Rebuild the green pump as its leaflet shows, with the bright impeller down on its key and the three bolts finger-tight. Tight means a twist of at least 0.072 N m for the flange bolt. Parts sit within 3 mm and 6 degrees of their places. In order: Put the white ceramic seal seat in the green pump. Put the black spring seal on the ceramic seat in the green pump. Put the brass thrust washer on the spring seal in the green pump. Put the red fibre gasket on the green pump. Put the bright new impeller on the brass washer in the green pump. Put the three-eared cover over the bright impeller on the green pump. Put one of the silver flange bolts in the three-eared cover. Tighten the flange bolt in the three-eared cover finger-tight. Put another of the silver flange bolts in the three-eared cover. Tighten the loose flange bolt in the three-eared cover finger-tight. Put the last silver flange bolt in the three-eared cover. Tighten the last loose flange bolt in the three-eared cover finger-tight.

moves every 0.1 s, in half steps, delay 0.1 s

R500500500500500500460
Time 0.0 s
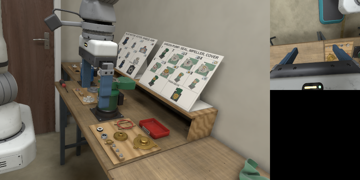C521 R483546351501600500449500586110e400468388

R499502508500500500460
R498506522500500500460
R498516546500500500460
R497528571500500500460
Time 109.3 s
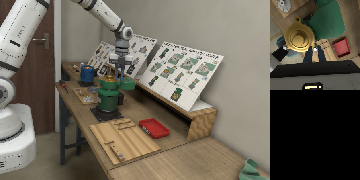C521 R490576479500600500594500535016e428479422

R500500500500380500500
R500498500500380500500
R500500500500380502500
R500500500500378502500
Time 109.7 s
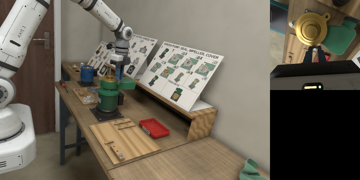C521 R490575479500600500536500593016e427479422

R500500500500378502500
R498500500500378500500
R500500498500380500500
R500500498500380502500
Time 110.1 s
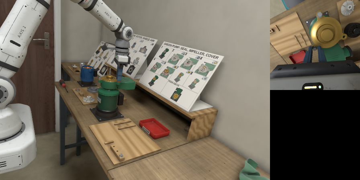C521 R490576479500600500464500593016e428479422

R500500500500380502500
R500500500500380500500
R498500500500378500500
R500498500500378500500
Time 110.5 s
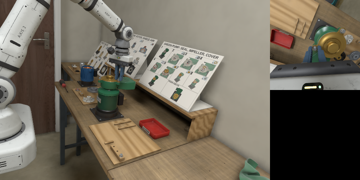C521 R490576479500600500407500536016e428479422

R500500500500380502500
R500500500500380500500
R500500500500380500500
R500500500500378500500
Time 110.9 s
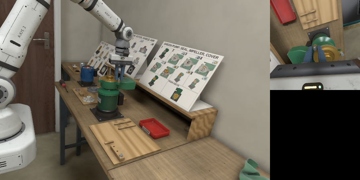C521 R490576479500600500411500455016e428479422

R500500500498378502500
R500500498500384500500
R500500500500406500500
R500500498500434500484
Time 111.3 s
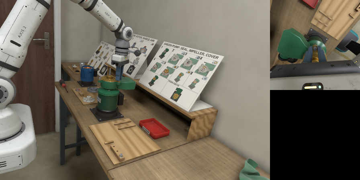C521 R490576479500600500478500403016e427479422

R500498500500462500500
R500500500500482500500
R500498500500492500500
hold
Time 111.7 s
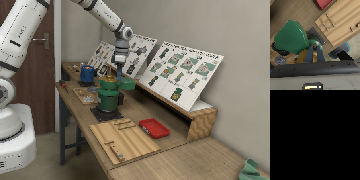C521 R490576479500600500496500400010e427479422

hold
hold
hold
R500500500500540500500
R500500500500580500500
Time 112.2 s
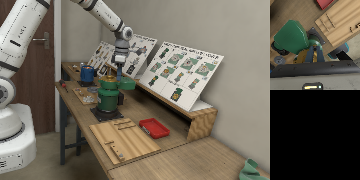C521 R490576479500600500488500401009e428479422

R500500500500608500500
R500500500500614498500
R500500500500620498500
R500500500500620498500
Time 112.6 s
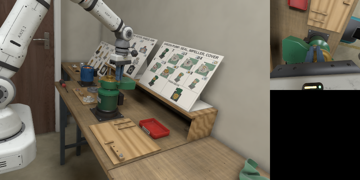C521 R490576479500600500429500429009e428479422

R500500500500622500500
R500500500500620498500
R500500500500620498500
R500500500500620498500
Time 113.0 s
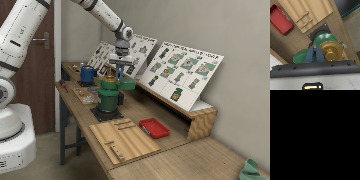C521 R490576479500600500401500516009e428479422

R500498500500622500500
R500498500500622500500
R500498500500622498500
R500498500500620498500
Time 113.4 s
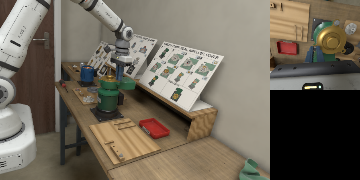C521 R490576479499600500437500578009e428479422

R500498500500620498500
R500498500500620498500
R500498500500622498500
R500498500500622498500
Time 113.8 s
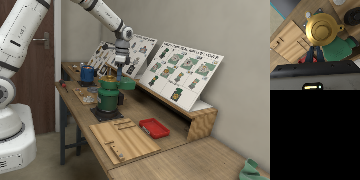C521 R490576479500600500526500597009e428479422

R500498500502622498500
R500498500502620498500
R500498500500620498500
R500498500500620498500
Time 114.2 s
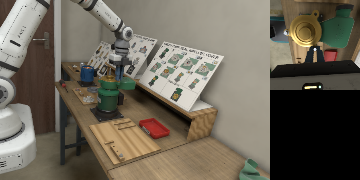C521 R490576479500600500589500545009e428479422

R500498500500622498500
R500498500500618498500
R500498500500598498500
R500498500500572498500
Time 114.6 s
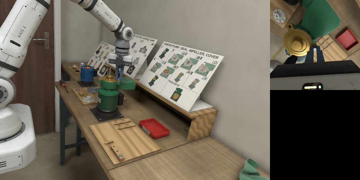C521 R490576479500600500597500475009e428479422

R500498500500548500500
R500498500500528500515
R500498500500504500507
R500498500500482500500
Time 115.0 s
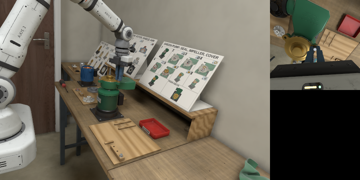C521 R490576479500600500585500448009e428479422

R500498500500450500500
R500500500500420500500
R500500500500396500500
R500500500500386502500
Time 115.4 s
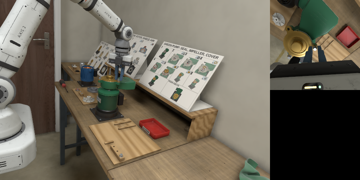C521 R490576479501600500600499495016e427479422

R500500500500382502500
R500500500500380502500
R498500500500378502500
R498500500500378502500
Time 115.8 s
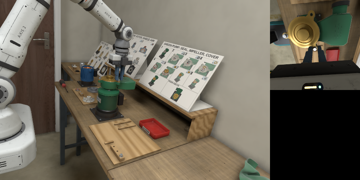C521 R490576479500600500578500562016e428479422

R500500500500380500500
R500500500500380500500
R500500500500380502500
R500500500500378502500
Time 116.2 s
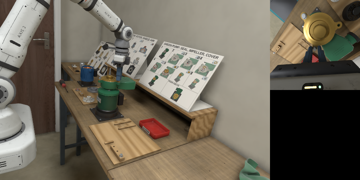C521 R490576479500600500506500600016e427479422

R500500500500378502500
R498500498500380500500
R500500498500380500500
R500500500500380502500
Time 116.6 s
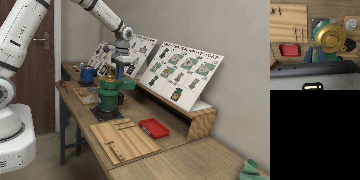C521 R490576479500600500430500571016e428479422

R500498500500378502500
R500500500500378500500
R500500498500380500500
R500500500500380500500
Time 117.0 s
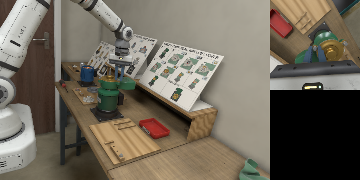C521 R490576479500600500401500485016e428479422

R500500500500380502500
R500500500500378502500
R500500500500378500500
R500500500500384500500
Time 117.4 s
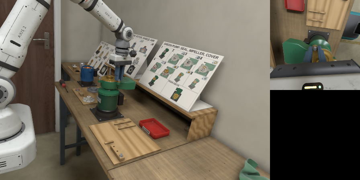C521 R490576479500600500445500416016e428479422

R500500500500406500500
R500498500500434500484
R500500500500462500500
R500498500500482500500
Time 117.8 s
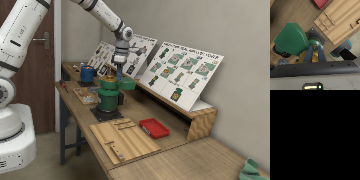C521 R490576479500600500493500400010e428479422

R500500500500492500500
hold
R500500500500500500500
hold
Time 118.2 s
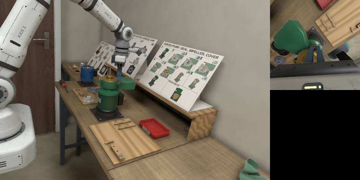C521 R490576479500600500497500400009e428479422

hold
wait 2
R500500500500540500500
R500500500500580500500
R500500500500606498500
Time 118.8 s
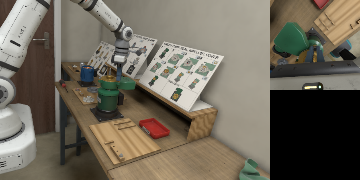C521 R490576479500600500480500402009e428479422

R500500500500614498500
R500500500500620498500
R500500500500622500500
R500500500500620500500
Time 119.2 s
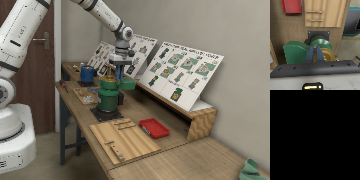C521 R490576479500600500416500446009e428479422

R500500500500620498500
R500500500500620498500
R500500500500622498500
R500498500500622500500
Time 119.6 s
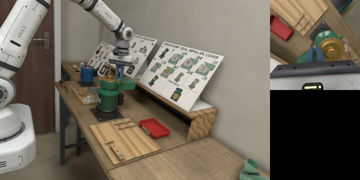C521 R490576479500600500403500526009e428479422

R500498500500622500500
R500498500500620498500
R500498500500620498500
R500498500500620498500
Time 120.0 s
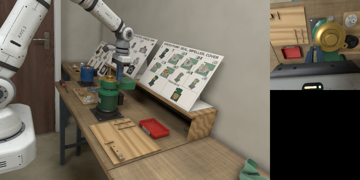C521 R490576479500600500455500589009e428479422

R498498500500622498500
R500498500500622498500
R500498500500620498500
R500498500500620498500
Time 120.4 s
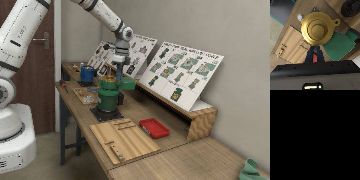C521 R490576479500600500536500593009e428479422

R500498500500620498500
R500498500500622498500
R500498500502622498500
R500498500500620498500
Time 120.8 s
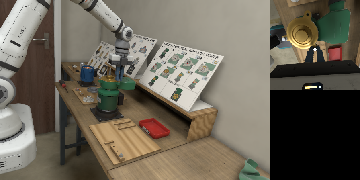C521 R490576479500600500594500535009e428479422

R500498500500616498500
R500498500500598498500
R500498500500574498500
R500498500500548498500
